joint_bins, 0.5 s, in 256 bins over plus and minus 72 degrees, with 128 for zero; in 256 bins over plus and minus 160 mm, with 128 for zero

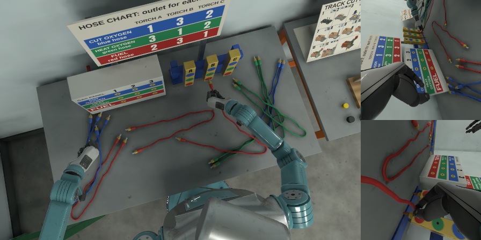R joints 27 30 -30 106 32 -47 -57, 571 -162 78, 76 -17 -63, 24 97 2, 0, tips 15 37 125, 19 52 126, 6 45 62. L joints 54 102 -48 126 90 -34 -45, 445 403 254, 56 30 -77, -47 88 0, 9, tips 15 -30 124, 15 -64 125, 6 -44 74. Torso joints 349. Base. Camera 264 85 1274, 18 -5 -98, -26 -96 0

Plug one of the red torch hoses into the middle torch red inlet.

131 127 127 124 130 129 126 0 129 130 127 129 125 126 128 128 128 128 128 128 128 128 128 128 24 128 128 128 128 128 128 128 128 128 128 128 128 128
